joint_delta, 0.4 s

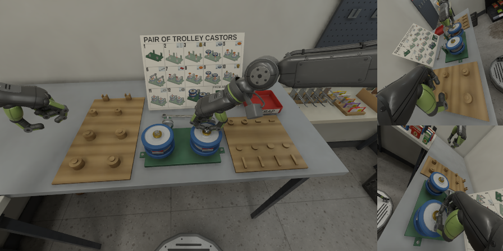R joints 118 38 -121 110 124 -37 -26, 421 -54 111, -1 0 -100, 18 98 0, 2, tips 18 34 106, 19 58 107, 6 45 63, -10 43 56, -22 42 51. L joints 71 89 -55 107 117 -75 -38, 387 369 167, 2 0 -100, -56 83 -1, 13, tips 18 -27 106, 17 -67 107, 6 -44 75, -10 -40 66, -22 -39 59. Torso joints 380. Base. Head 0 48. Camera 100 1 489, 67 0 -74, 0 -100 0

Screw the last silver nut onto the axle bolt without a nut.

R657418321585337678892498t500505498i501494497m500500500r500499501l500500500 L500499500500499500501501t500500500i500500500m500500500r500500500l500500500 B500500500 E501499
